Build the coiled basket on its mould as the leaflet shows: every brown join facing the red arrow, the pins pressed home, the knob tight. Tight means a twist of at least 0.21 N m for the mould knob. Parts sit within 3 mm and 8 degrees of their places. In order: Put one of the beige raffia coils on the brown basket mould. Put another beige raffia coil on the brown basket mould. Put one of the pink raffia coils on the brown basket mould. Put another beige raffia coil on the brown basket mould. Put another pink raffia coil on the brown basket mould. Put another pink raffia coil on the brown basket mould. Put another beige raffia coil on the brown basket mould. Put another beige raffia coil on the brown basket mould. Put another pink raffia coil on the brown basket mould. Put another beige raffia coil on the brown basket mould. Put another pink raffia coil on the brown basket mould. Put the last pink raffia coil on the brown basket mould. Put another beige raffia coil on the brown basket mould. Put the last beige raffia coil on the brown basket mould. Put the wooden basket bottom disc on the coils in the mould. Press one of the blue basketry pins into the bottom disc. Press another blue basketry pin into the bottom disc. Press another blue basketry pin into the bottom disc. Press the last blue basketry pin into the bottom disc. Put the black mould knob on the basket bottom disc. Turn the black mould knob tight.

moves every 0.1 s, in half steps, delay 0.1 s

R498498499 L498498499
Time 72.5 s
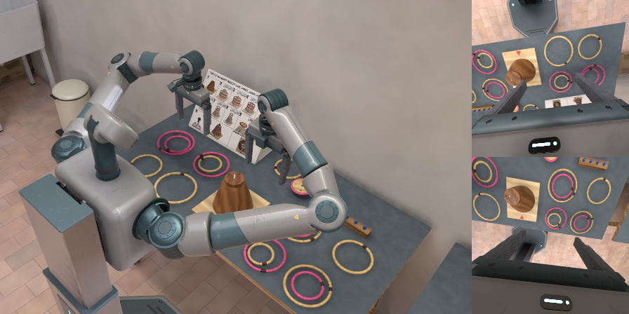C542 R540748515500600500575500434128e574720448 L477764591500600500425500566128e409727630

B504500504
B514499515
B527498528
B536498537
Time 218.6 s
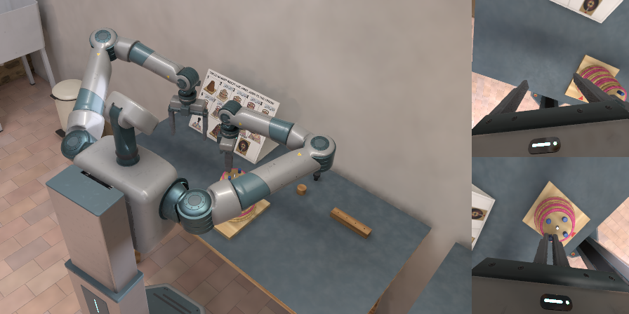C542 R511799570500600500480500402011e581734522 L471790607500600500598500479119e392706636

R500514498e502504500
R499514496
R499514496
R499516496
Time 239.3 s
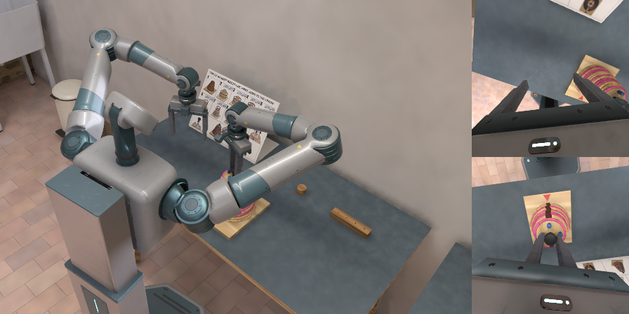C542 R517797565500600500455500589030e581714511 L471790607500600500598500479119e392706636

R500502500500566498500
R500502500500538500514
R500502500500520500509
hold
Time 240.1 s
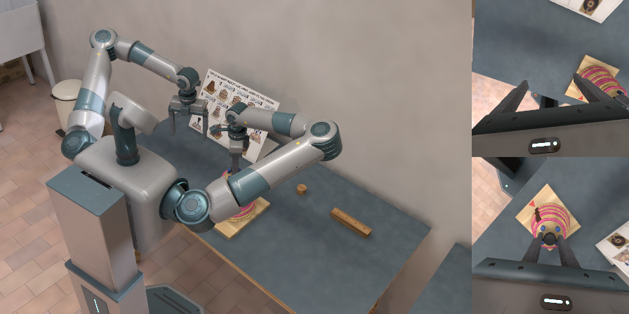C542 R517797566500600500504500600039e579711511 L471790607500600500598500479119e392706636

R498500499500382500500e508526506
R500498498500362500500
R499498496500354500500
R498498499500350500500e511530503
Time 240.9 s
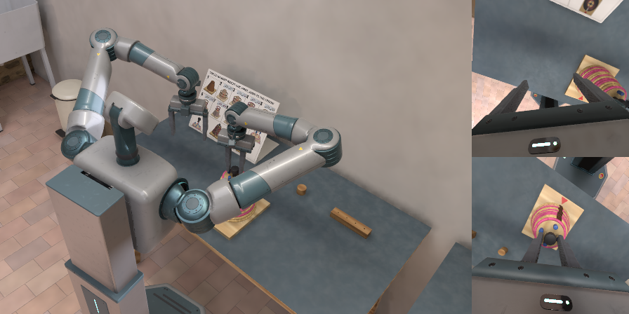C542 R517797565500600500401500514039e582720512 L471790607500600500598500479119e392706636

R500498498500350500500
R498498499500350500500e507530504
R500500500500350500500
R500500500500350500500
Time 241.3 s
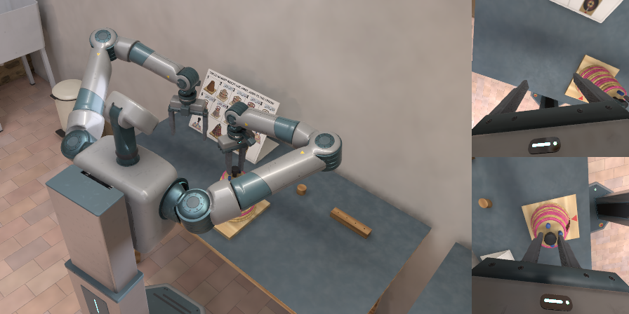C542 R517797565500600500417500444039e583723513 L471790607500600500598500479119e392706636

R500500500500350500500e505528505
R500498498500350500500
R498498499500350500500
R497498497500350500500e503526505
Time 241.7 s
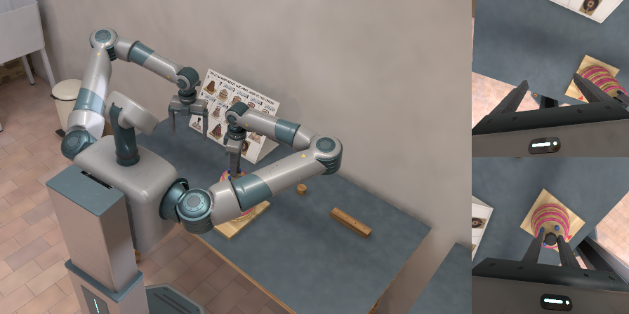C542 R517797566500600500486500401039e584728514 L471790607500600500598500479119e392706636

R498498499500350500500
R498498499500350500500
R498498499500350498500e502524508
R498498499500350498500
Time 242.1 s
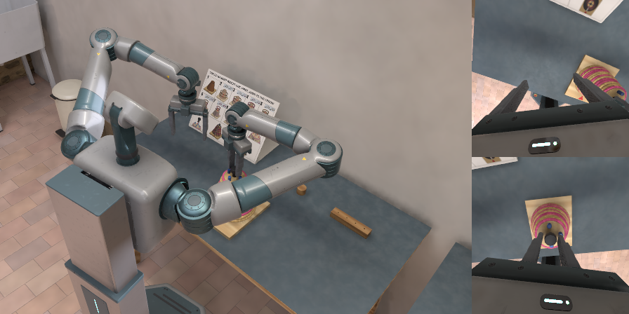C542 R517797566500600500571500430039e585733515 L471790607500600500598500479119e392706636

R500498498500350498500e501522506
R500500498500350500500
R500500500500382500500
R500500498500428500500
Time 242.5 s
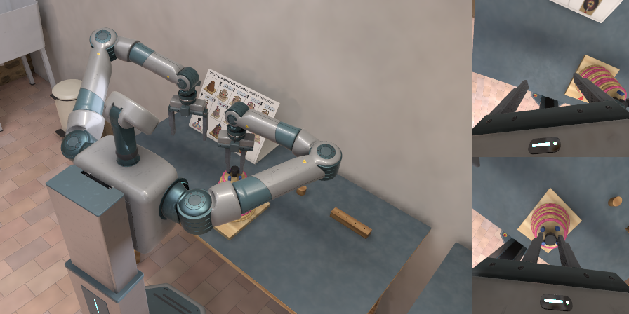C542 R517797566500600500600500506039e585737515 L471790607500600500598500479119e392706636

hold
hold
hold
hold
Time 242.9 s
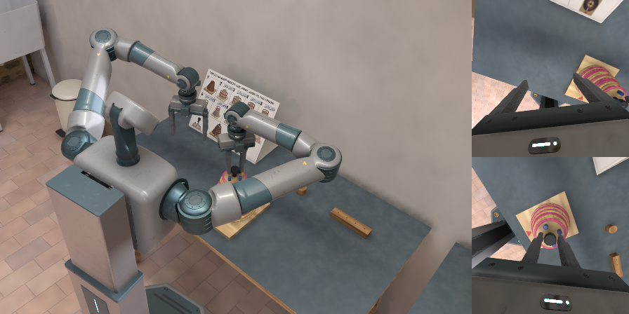C542 R517797566500600500596500527039e585737516 L471790607500600500598500479119e392706636

R500498498500500500461
R498500499
hold
hold
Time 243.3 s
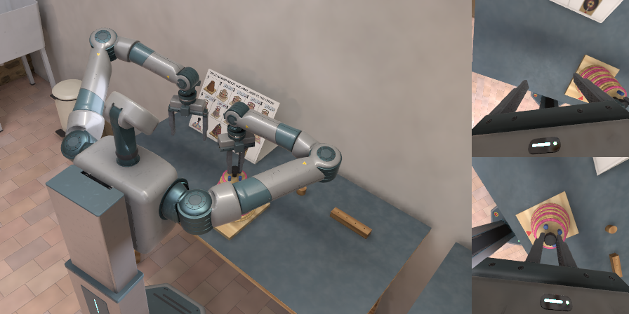C542 R517797566500600500596500527030e585738516 L471790607500600500598500479119e392706636

R498500499500514500500
R500500498500556500500e498486499
R500500498500600500500
R500500498500630500500
R500500498500644500500
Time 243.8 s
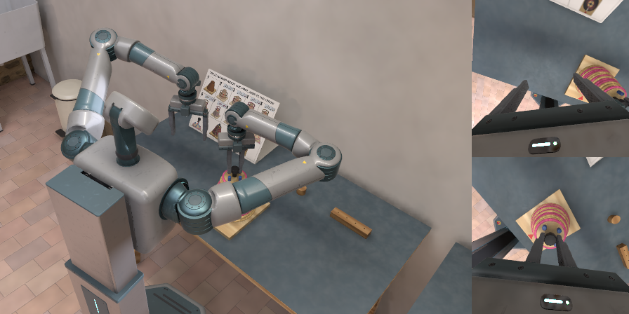C542 R517797566500600500600500494030e585735515 L471790607500600500598500479119e392706636

R500500498500648500500e499476494
R498500499500650500500
R498498499500650500500
R498498499500650500500
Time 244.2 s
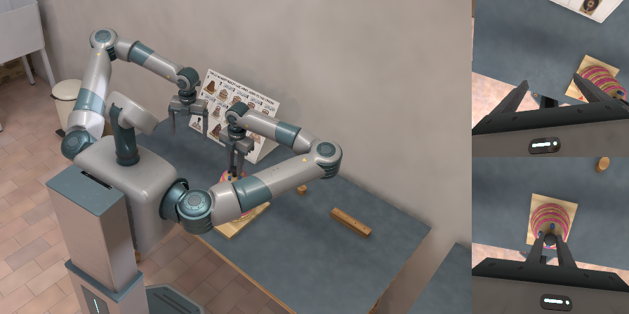C542 R517797566500600500571500430030e584732515 L471790607500600500598500479119e392706636

R498500499500652500500e495474497
R498500499500652500500
R498500499500652500500
R498500500500650500500
